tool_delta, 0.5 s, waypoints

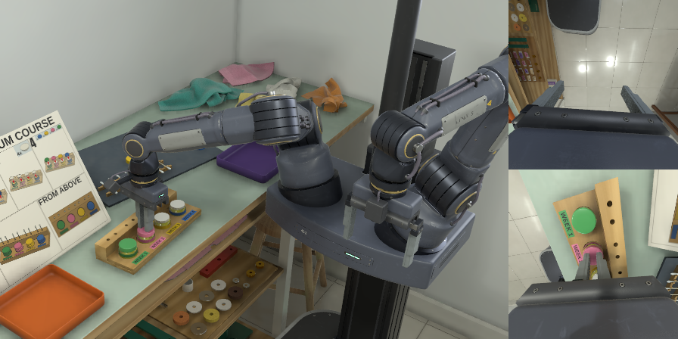R -208 917 1242, 0 100 0, -78 0 62, 12. L 259 713 931, 0 100 0, 79 0 -61, 110. Base. Camera 977, 3 52 85, 100 -5 0

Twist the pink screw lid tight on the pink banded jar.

R500500496500500478500 L500500500500500500500 B500500501
